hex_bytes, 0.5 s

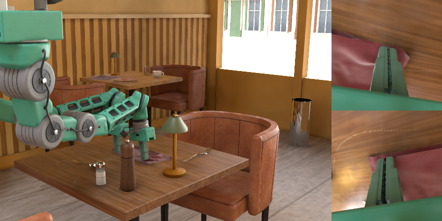R -83 593 1688, 11 99 -12, -69 16 70, 2. L -208 603 1819, 4 100 -4, -71 6 71, 2. Base. Camera 1351, 0 22 98, 100 0 0

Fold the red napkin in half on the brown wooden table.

8187DC8406418017FFDF97FB80080D75480E7FCF5A800800800
